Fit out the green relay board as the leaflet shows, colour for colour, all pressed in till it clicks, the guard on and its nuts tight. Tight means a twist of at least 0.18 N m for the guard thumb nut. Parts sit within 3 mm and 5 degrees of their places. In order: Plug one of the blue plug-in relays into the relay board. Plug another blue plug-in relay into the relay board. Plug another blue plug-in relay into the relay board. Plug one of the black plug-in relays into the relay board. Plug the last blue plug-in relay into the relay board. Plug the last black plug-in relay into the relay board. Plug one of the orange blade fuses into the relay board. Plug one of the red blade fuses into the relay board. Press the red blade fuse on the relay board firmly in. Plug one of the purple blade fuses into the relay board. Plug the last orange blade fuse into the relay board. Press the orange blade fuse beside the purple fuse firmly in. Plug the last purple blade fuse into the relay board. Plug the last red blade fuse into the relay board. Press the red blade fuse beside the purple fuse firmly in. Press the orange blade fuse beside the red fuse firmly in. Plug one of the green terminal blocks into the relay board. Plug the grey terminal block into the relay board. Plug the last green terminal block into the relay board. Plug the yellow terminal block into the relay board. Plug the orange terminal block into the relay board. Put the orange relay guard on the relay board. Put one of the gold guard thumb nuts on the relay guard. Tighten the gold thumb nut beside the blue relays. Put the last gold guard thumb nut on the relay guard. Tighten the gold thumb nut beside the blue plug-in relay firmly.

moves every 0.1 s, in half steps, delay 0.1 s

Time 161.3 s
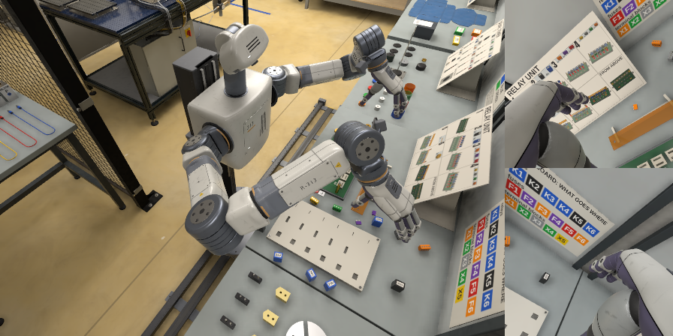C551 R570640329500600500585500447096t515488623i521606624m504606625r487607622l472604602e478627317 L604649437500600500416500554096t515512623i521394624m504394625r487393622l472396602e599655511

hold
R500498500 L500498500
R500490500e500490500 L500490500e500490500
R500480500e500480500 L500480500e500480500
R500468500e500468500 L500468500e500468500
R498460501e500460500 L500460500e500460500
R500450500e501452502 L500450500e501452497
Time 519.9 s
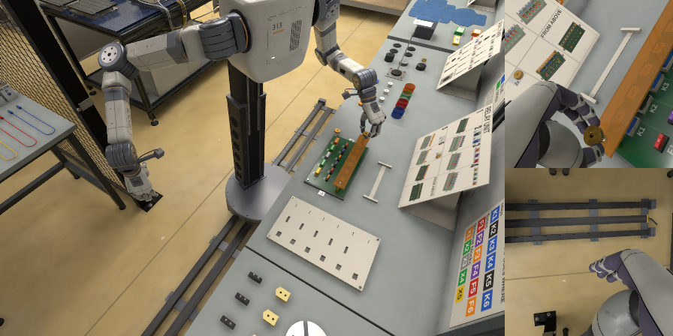C551 R399702402479571567521570432096t515488623i521606624m504606625r487607622l472604602e388617458 L616704462502600499453502588018t515470624i524437625m506437625r490458556l478459551e586668564

hold
L499502498
L499504498
L499506498
L499508498
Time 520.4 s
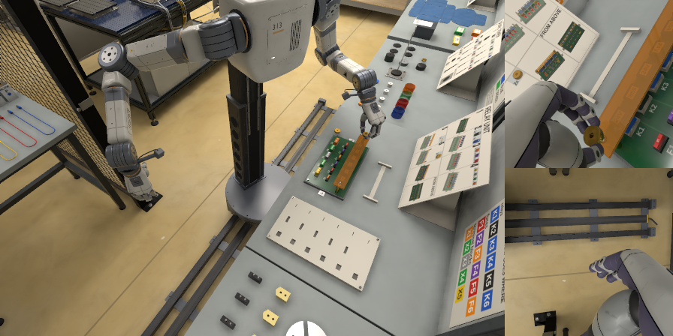C551 R399702402479571567521570432096t515488623i521606624m504606625r487607622l472604602e388617458 L616704462502600499453502588018t514470624i524437625m506437625r489457556l478459551e585668564

L498510501
L498510501
hold
L500502500
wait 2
L500500500501510502500
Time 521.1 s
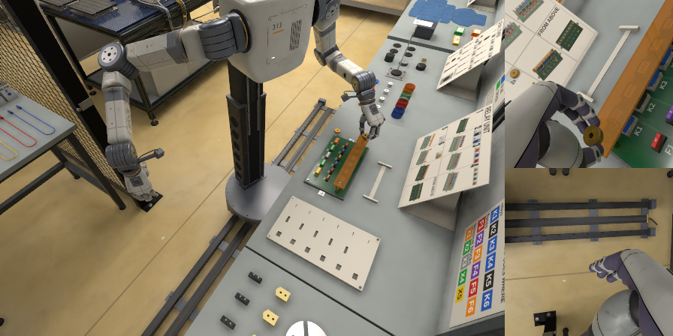C551 R399702402479571567521570432096t515488623i521606624m504606625r487607622l472604602e388617458 L615706462502600499453502588018t514470624i524437625m506437625r489457556l478459551e585668564

L500500500501522502500
L500502500500552500500
L500502500500580500500
L501502502501600502500
L503502501501606502500e627410482
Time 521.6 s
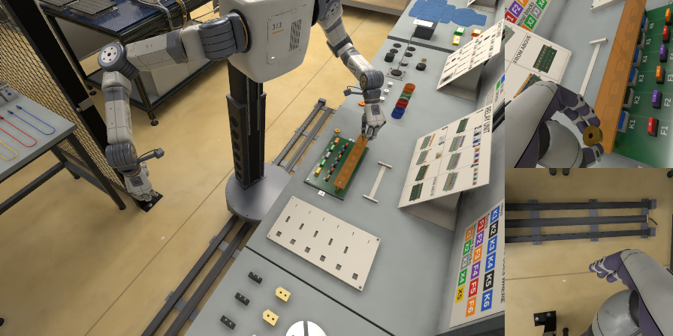C551 R399702402479571567522570432096t515488623i521606624m504606625r487607622l472604602e388617458 L615706462501600499492501600018t514470624i524437625m506437625r489457556l478459551e599659567

L503502501499608503500
L503502501499612503500e561480441
L503502501499612503500
L502502499501614502500
L502502499500614500500
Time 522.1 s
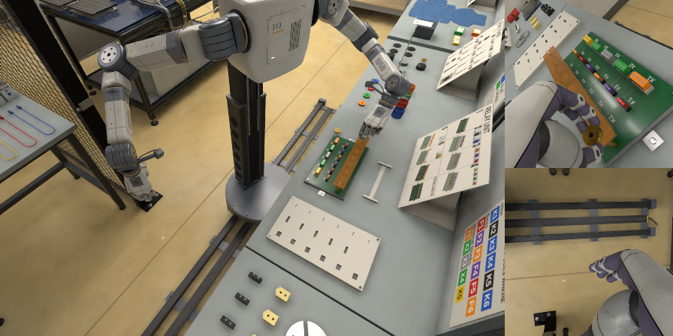C551 R399702402479571567522570432096t515488623i521606624m504606625r487607622l472604602e388617458 L616706462500600499575501566017t514469624i524437625m506437625r489457556l478459551e621647557

L501502497500614500500
L501502497502614499500
L501502497502614499500
L499502498502614499500e525486401
L499502498502614499500e540456407
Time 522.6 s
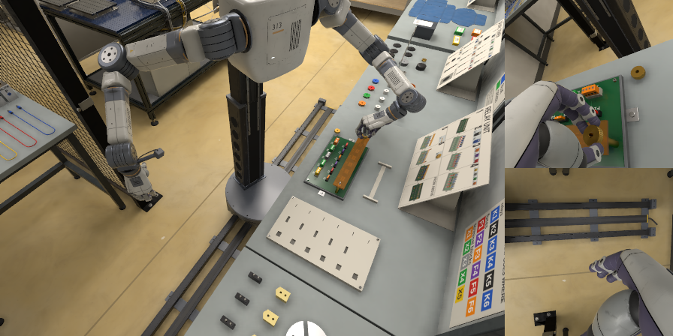C551 R399702402479571567521570432096t515488623i521606624m504606625r487607622l472604602e388617458 L616706462499600499597501477017t514469624i524437625m506437625r489457556l478459551e627650534

L499502498503614498500e546434410
L499502498502614499500e543426412
L499502498502606499500t501487496i498509497e533428420
L499502498500596500500e524432432
L499502498500570500500
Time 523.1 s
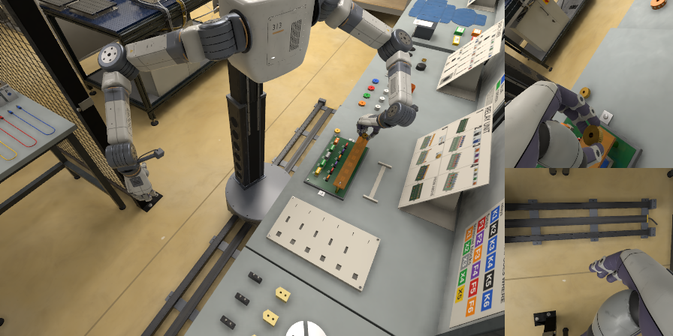C551 R399702402479571567521570432096t515488623i521606624m504606625r487607622l472604602e388617458 L616706461500600500540500408017t515469624i524437625m506437625r489457556l478459551e636636513

L500502500500542500500e507472471
L500502500500520500500
hold
hold
hold
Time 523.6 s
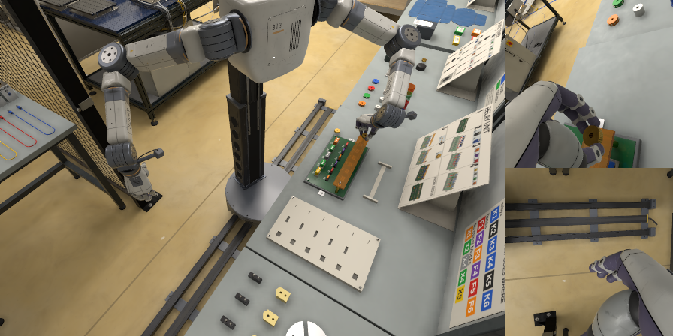C551 R399702402479571567522570432096t515488623i521606624m504606625r487607622l472604602e388617458 L616706461500600500513500401017t515470624i524437625m506437625r489457556l478459551e638628506

L499502498500478500500t500493498i499504499m500503499
L499502498500450500500t500499500i500501500m500501500
L500502500500416500500t500502500i500498500m500498500
L500502500500390500500t500504500i500496500m500496500e507502553
L500502500500374500500t501508500i500492500m500492500r500501502l500501501
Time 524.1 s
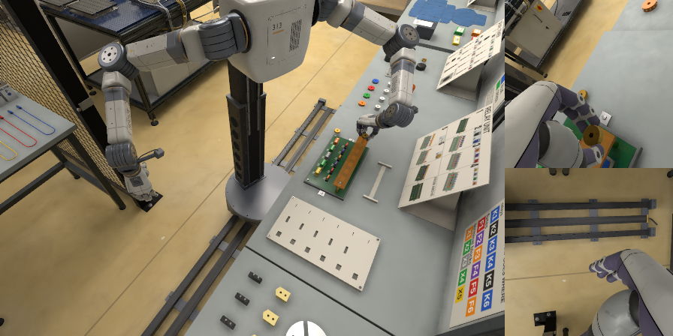C551 R399702402479571567521570432096t515488623i521606624m504606625r487607622l472604602e388617458 L616706461500600500550500413022t514472624i524435625m506435625r489457556l478459551e639630510

L500500500500370500500t501508500i500493500r500502504l501503503
L501498502500368500500t501504500r500501503l501502505
L501498502498368501500t500501500m501499500r500501506e501480609
L501498502498370501500
L500498500498372501500r500501505l500500502
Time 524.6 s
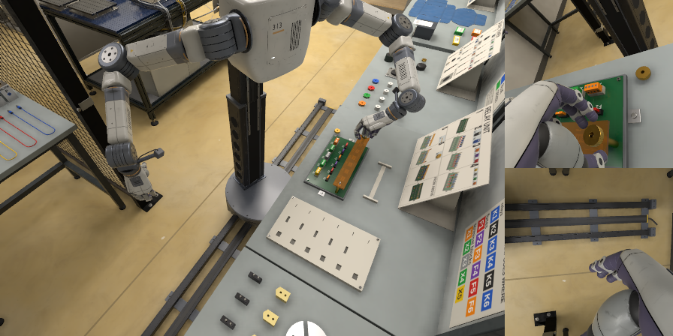C551 R399702402479571567521570432096t515488623i521606624m504606625r487607622l472604602e388617458 L616706461500600501600500506036t515479624i524427625m506428626r490459562l478461556e640628530

L498498501498386501500r500500502
L498498501497396499500r500500502l501500502
L499500503499408498500l501500502
L498500501497418499500
L498500501498430501500l500500501
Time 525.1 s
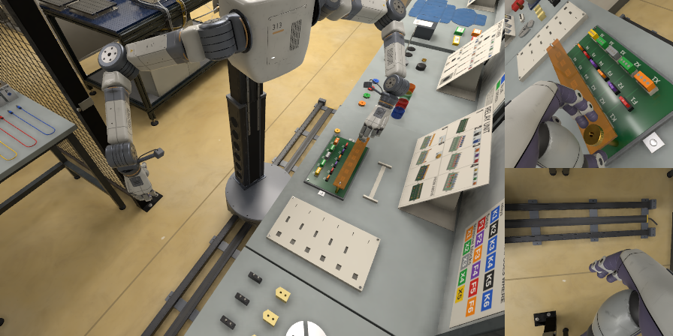C551 R399702402479571567521570432096t515488623i521606624m504606625r487607622l472604602e388617458 L616706462500600501557499582036t515479624i524427625m507428626r490460566l479461559e637621551

L497498499498436501500e487500530
L496500500500436500500e479520532
L497498499500432500500e473534533
L500500500499428498500
L502500499499426498500
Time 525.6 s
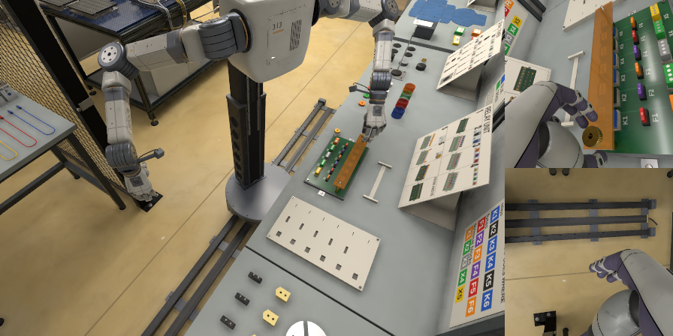C551 R399702402479571567521570432096t515488623i521606624m504606625r487607622l472604602e388617458 L615706462499600501504499600036t515479624i524427625m507428626r490460566l478461559e633623559

L501500497499414498500
L502500499500394500500
L502500499499376498500
L502498499499370498500
L497498499501384497500
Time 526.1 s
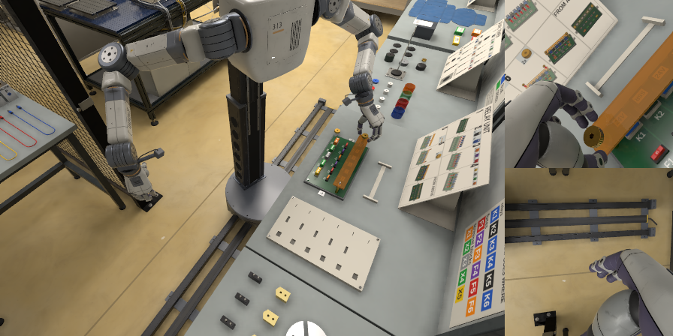C551 R399702402479571567521570432096t515488623i521606624m504606625r487607622l472604602e388617458 L616706462499600499427500569036t515479624i524427625m507428626r490460566l478461559e624640559

L497500499502412499500e445590439
L498502501504446500500
hold
L498500501502494499500
hold
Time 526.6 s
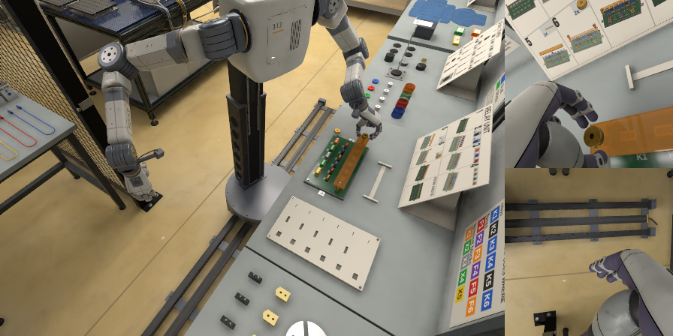C551 R399702402479571567521570432096t515488623i521606624m504606625r487607622l472604602e388617458 L615706462500600500402500521036t515479624i524427625m507428626r490460566l478461559e613659548

hold
Lt500494500i500507500m500508500
Lt500499500i500501500m500502499
L501502497t500493499i499504499m500504498r500500498l501500499
Lt500497500i500505500m500505500r501500500l501500500
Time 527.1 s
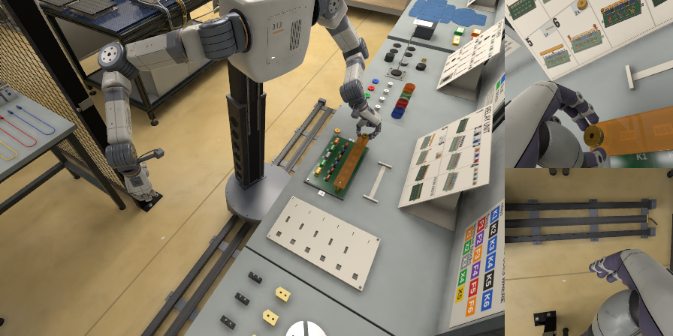C551 R399702402479571567521570432096t515488623i521606624m504606625r487607622l472604602e388617458 L615706462500600500402500521030t515476624i524431625m507432625r490460566l478461559e613660548

Li500504501m500503501l500500501
Lt500498501i500504501m500503501r500500501
Lt500497501i500504500m499500500
Lt500496500
Lt500496499i500504499m500503499r500500499l501500499
